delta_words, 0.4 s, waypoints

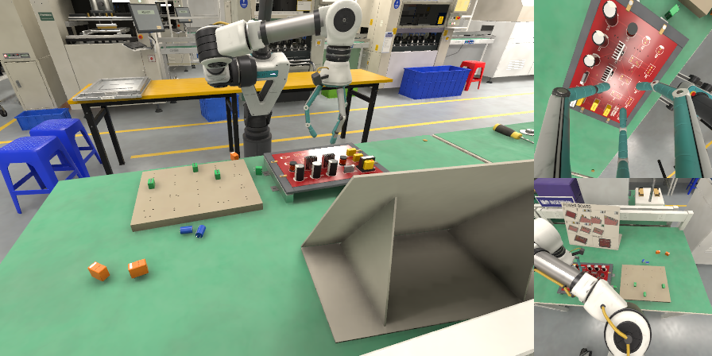R 175 306 733, 0 100 2, -25 -2 97, 58, tips 0 -35 199, 30 18 200, -31 18 200. Base. Camera 398, 0 53 85, 100 0 0

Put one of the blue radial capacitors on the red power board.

R left 183 up 1 near 38 tipnear 1 cw 3 close 1i500500500m500500500 B500500500
